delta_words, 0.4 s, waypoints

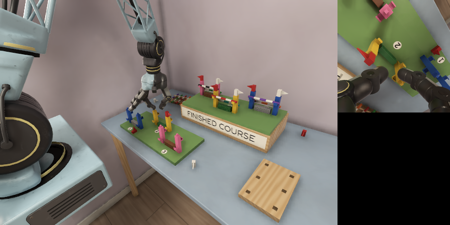R -102 375 732, -8 99 11, -100 -8 0, 14, tips 0 -21 175, 30 120 161, 0 16 176, -30 120 161. Base. Camera 544, -6 50 87, 99 12 0

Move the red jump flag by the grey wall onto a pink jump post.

R left 18 down 4 away 1 tipaway 5 cw 28 tipright 1 open 3t500499501i500503497m500503502r500503497 B500500500
